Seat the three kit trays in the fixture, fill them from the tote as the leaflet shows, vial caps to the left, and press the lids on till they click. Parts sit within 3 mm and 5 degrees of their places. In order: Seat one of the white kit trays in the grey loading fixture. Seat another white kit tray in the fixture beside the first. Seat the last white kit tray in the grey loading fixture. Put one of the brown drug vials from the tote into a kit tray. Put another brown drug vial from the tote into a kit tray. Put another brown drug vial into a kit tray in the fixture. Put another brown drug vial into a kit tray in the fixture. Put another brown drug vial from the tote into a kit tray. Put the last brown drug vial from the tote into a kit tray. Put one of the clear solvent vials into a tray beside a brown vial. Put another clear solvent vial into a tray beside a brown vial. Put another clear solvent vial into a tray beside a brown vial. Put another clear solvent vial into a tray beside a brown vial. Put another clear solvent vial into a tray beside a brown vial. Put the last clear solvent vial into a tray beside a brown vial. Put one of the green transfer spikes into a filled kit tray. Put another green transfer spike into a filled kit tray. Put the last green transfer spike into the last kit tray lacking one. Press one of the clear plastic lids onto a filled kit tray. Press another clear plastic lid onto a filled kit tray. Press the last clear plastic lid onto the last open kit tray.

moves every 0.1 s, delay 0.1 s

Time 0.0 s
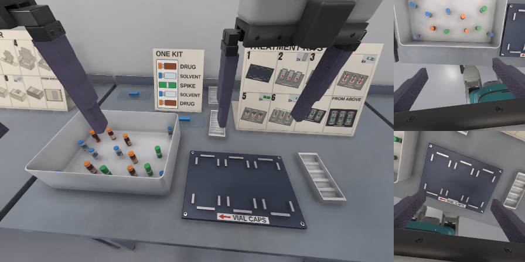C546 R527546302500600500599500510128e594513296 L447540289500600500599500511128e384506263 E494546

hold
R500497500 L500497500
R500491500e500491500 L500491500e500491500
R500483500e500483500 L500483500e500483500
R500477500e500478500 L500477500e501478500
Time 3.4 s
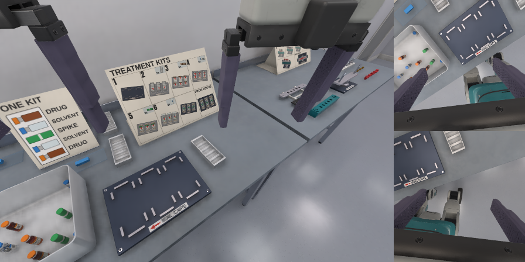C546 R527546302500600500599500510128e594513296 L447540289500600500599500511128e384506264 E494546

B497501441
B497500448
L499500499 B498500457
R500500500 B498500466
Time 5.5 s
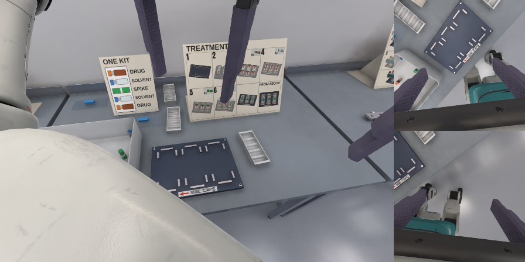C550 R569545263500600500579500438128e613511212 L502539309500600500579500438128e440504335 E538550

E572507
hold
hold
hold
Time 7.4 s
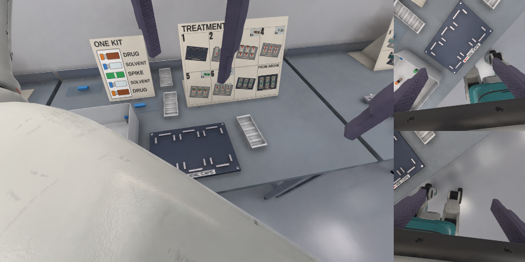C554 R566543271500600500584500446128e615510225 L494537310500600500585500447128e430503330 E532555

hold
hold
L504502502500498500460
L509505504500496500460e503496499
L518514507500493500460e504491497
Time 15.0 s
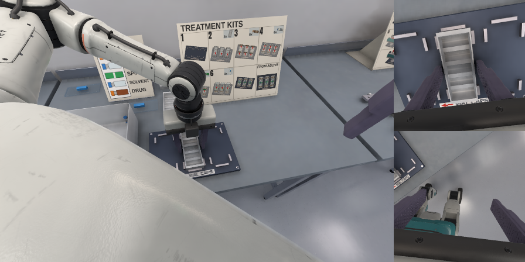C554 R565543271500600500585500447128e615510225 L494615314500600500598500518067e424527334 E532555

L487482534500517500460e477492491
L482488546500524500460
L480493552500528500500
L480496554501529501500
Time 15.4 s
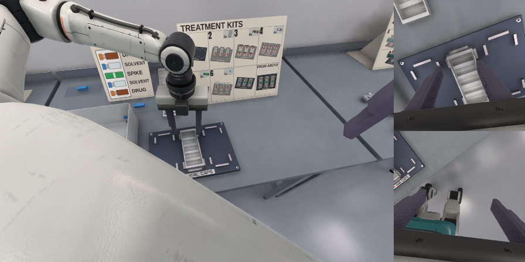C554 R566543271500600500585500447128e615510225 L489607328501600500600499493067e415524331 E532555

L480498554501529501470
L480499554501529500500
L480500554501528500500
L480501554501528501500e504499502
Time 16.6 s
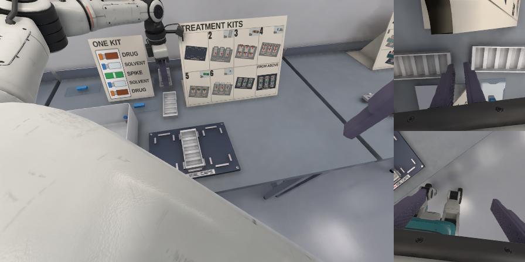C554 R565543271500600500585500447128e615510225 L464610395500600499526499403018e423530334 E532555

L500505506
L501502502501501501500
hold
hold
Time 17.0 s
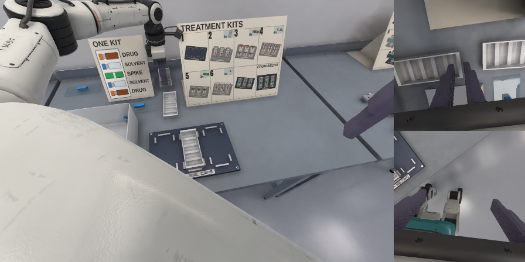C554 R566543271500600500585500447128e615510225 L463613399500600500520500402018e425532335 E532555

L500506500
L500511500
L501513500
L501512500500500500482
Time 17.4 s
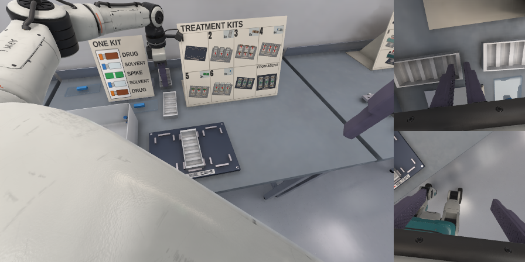C554 R565543271500600500585500447128e615510225 L463615399500600500520500402018e425533335 E532555

L500508500
hold
hold
L500500499
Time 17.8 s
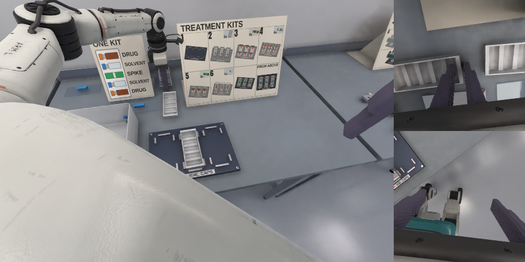C554 R565543271500600500585500447128e615510225 L463618399500600500520500402016e426535335 E532555

hold
hold
hold
L500494499
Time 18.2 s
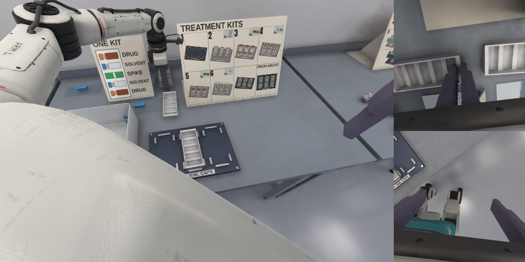C554 R565543271500600500585500447128e615510225 L463618399500600500520500402007e426535335 E532555

L501487496
L502480485e484487495
L503475471e473484491
L505475457e467486487
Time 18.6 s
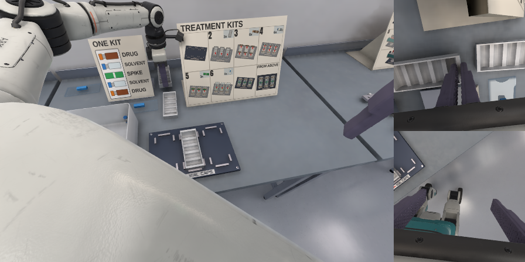C554 R565543271500600500585500447128e614510225 L463612394500600501520501402007e422532334 E532555

L509477449e468489485
L512480444e475492487
L515482443e481493489
L517486443498501500500
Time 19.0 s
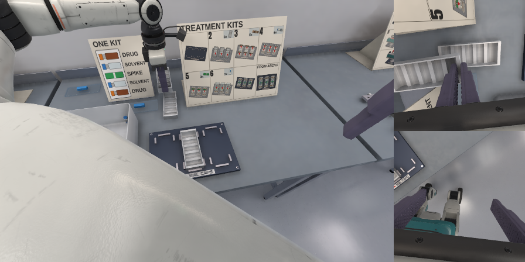C554 R566543271500600500585500447128e615510225 L468602372500600502520502402007e408526328 E532555

L520488444
L523490445
L527491446
L531493447e518491509
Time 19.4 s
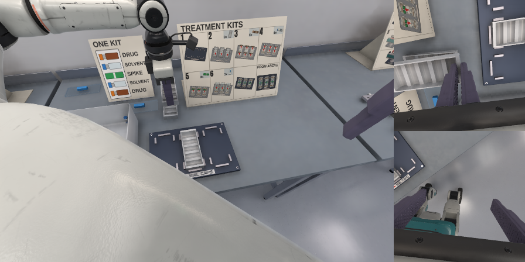C554 R565543271500600500585500447128e615510225 L476598351500600501519501402007e404525326 E532555

L534495448e526488512
L536498450e533489514
L538501453e541491515
L541504455e548493515
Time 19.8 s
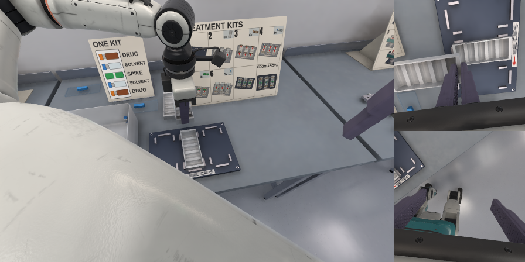C554 R566543271500600500585500447128e615510225 L492595326500600501519501402007e415521330 E532555

L543508457e556493512
L544514460499501499500
L542520465
L534527473
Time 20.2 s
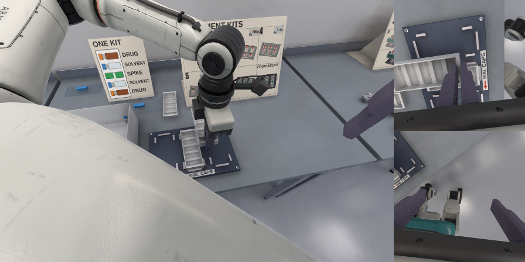C554 R565543271500600500585500447128e614510225 L510600307499600501518501402007e439518336 E532555

L525530482
L514525491
L505518498
L501509500
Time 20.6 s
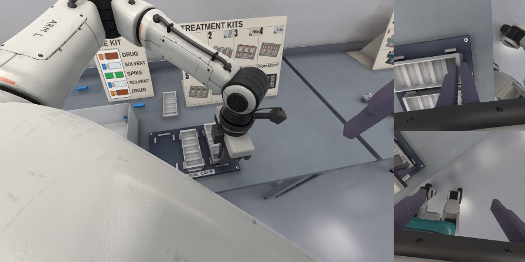C554 R565543271500600500585500447128e614510225 L519611300500600500518500402007e456523336 E532555

hold
hold
L500500501
hold
L500502501
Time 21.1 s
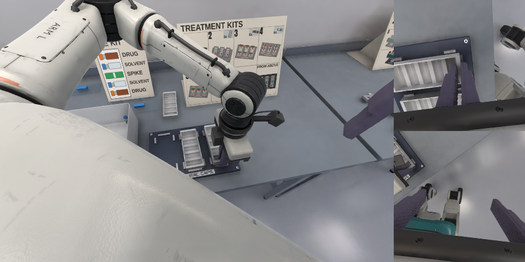C554 R565543271500600500585500447128e615510225 L519612301500600500518500402007e456525336 E532555

L499503501
L499505501e502497499
L500506500e504499499
L501505500e502502500
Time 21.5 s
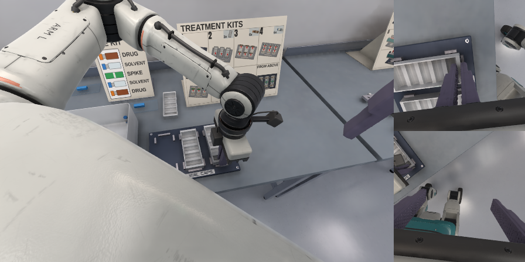C554 R566543271500600500585500447128e615510225 L519614301500600500518500402007e456525336 E532555

L500504500e501503500
hold
hold
L500500500500500500514
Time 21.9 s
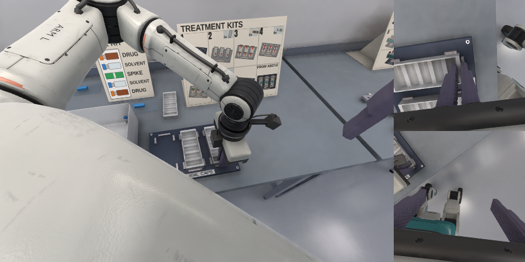C554 R566544271500600500585500447128e615510225 L519616301500600500518500402007e456526336 E532555

L500500500500500500510
hold
hold
hold
hold
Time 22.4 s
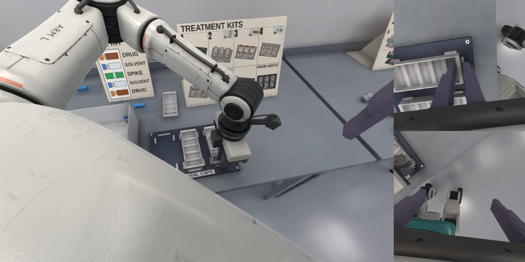C554 R566543271500600500585500447128e615510225 L519616301500600500518500402017e456526336 E532555

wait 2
L500496500
L500491500
L500482500
L500475500
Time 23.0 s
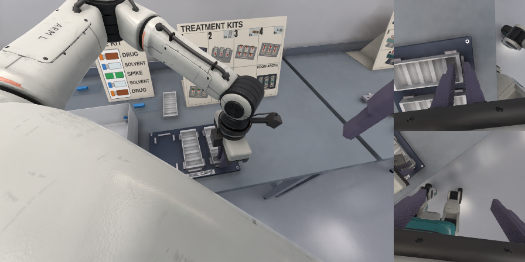C554 R565543271500600500585500447128e615510225 L519614301500600500518500402017e456525336 E532555

L500472500
L500472500
L500479500
L500488500
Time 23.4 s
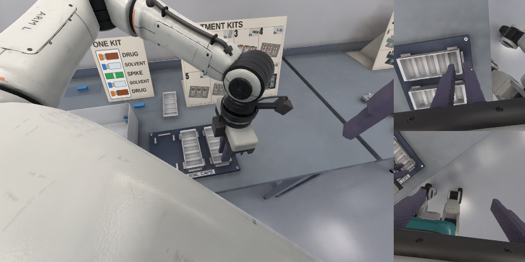C554 R565543271500600500585500447128e615510225 L519602301500600500518500402017e454519336 E532555

L500495500
hold
hold
B500500501
B499500508
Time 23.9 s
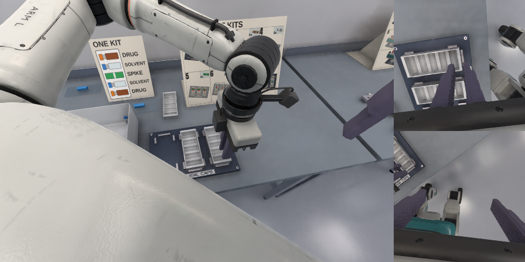C554 R565543271500600500585500447128e615510225 L519599301500600500518500402017e453518335 E532555

B497500520
L499500500 B494500534
B492500547
R499500501 B490499557
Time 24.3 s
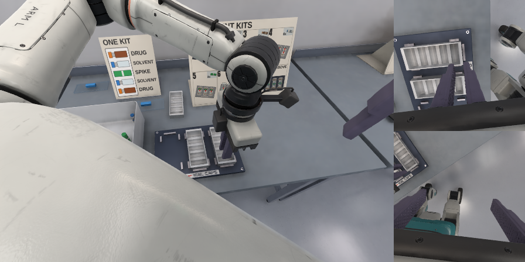C554 R565544271500600500585500447128e614510225 L519599301500600500518500402017e453518335 E532555

R499500501 L499500500 B489499565
B488499570
B488499572
B488499571
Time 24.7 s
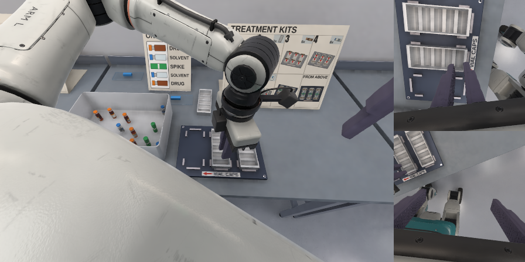C554 R565544271500600500585500447128e614510225 L519599301500600500518500402017e453518335 E532555

B489500566
B490500559
B492500551
B494499540
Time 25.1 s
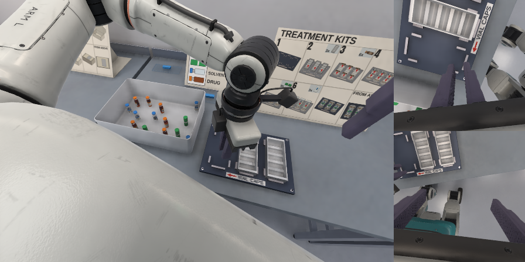C554 R565543271500600500585500447128e615510225 L519599301500600500518500402017e453518335 E532555

L501500500 B496500526
B498500511
R501500499 L501500500
hold
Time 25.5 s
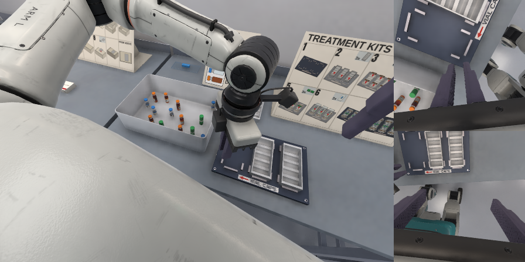C554 R565543271500600500585500447128e615510226 L519599301500600500518500402017e453518335 E532555

hold
hold
E499500
E485498
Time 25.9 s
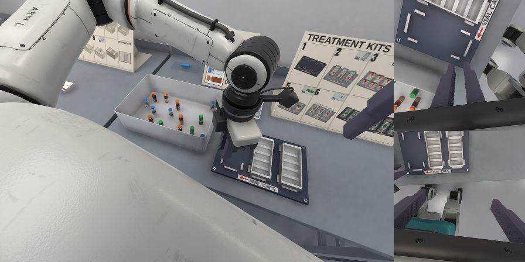C554 R566543271500600500585500447128e615510225 L519599301500600500518500402017e453518335 E532555

E460496
E433493
E420492
E429492
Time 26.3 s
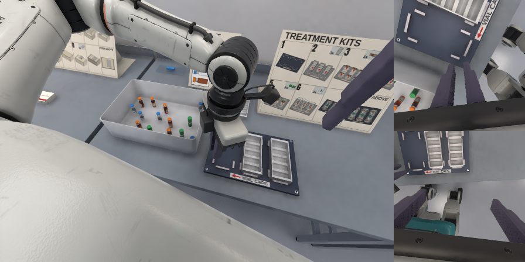C553 R560544280500600500591500459128e614510241 L509599303500600500531500405017e440518328 E524554

hold
hold
hold
hold
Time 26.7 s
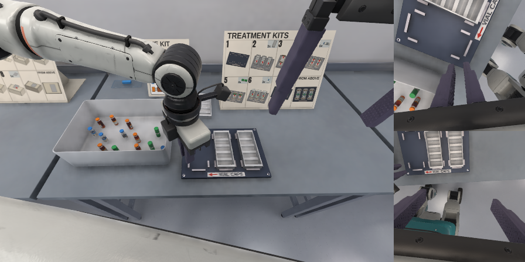C552 R546544292500600500598500482128e609511268 L492599303500600500553500415017e418518311 E510552

hold
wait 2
L501496505500498500500
L502493512501496499500
L505493525501491498500
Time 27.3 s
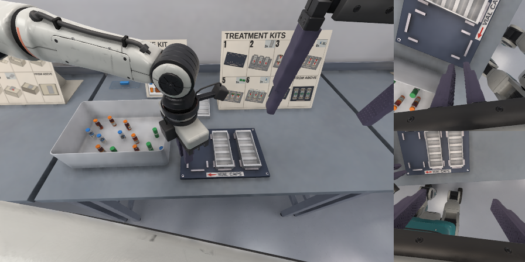C552 R546544293500600500598500482128e609511269 L492599304500600500555500416017e418518310 E510552

L507496539502485498500
L510501551503481497500
L511505558504479497540e511505504
L511508561504478497540e516505505
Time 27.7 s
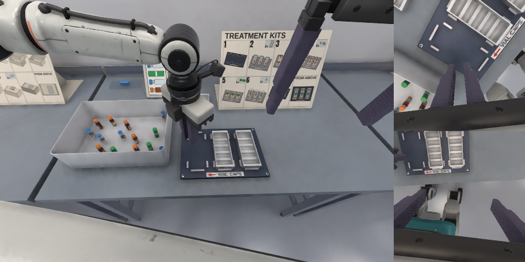C552 R546544293500600500598500482128e609511269 L495597320503600503571500429017e418519311 E510552

L511509561504478497540e518506505
L511511561505478497540
L512513561506477498540
L511515560506478498500
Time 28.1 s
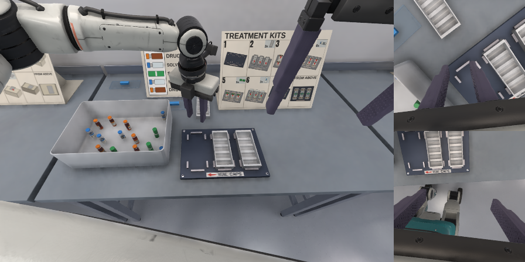C552 R546544293500600500598500482128e609511269 L499600343505600508588500453040e427523313 E510552

L511517558506479498500
L510518552506481499500e540516501
L509518543505484500500e540514497
L506515529504490500500
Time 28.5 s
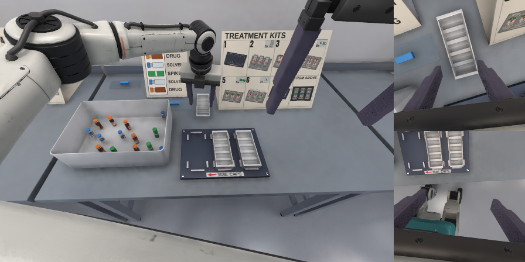C552 R546544293500600500598500482128e609511269 L504608371502598517599500487069e444530314 E510552

L503513515503495500500
L501508506
L501502502
hold
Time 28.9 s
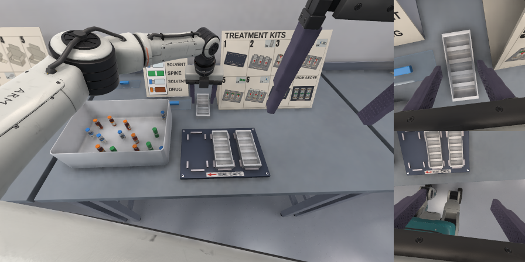C552 R546544293500600500598500482128e609511269 L506614379500598520600501497069e453535313 E510552

hold
L500507500
L501513500
L501516500
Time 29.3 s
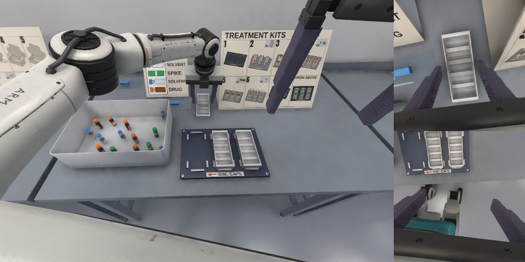C552 R546544293500600500598500482128e609511269 L506614379500598521600500497069e453535313 E510552

L500514500500500499479
L501509500
hold
hold
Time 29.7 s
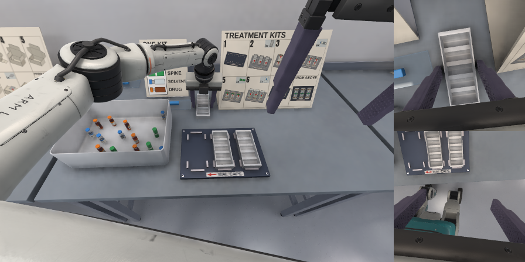C552 R546544293500600500598500482128e609511269 L506620379501598521600500497069e453539313 E510552

hold
hold
hold
hold
L500494499
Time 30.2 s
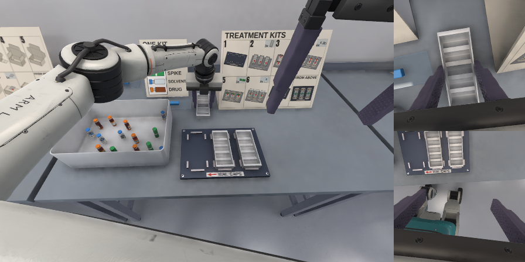C552 R546544293500600500598500482128e609511269 L506620379501598521600500497057e453539313 E510552

L500487495
L498480482500499501500
L496477467
L494479454499499500500e463473501
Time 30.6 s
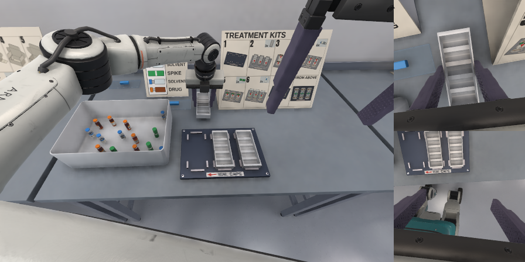C552 R546544293500600500598500482128e609511269 L506614374500598522600500498057e449534314 E510552

L493483444e466474499
L492488439499498500500e470478497
L492493438e476483496
L493498437498498501500
